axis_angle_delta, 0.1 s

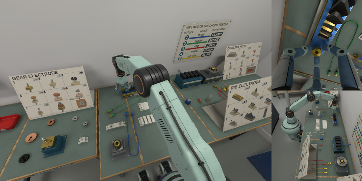R 630 98 62, 1 -1 -100, -99 13 -1, 33, tips 0 -25 146, 22 12 147, -21 12 146. Base. Camera 51 185 650, 66 -22 -72, -32 -95 0

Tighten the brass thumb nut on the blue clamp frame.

position: 0.0 0.0 0.0; rotation: 0.00 0.00 -1.00 0.7; gripper: 2.5; thumb: 0.0 0.4 0.0; index: -0.4 -0.2 0.0; middle: 0.3 -0.2 0.0
base: 0.0 0.0 0.0
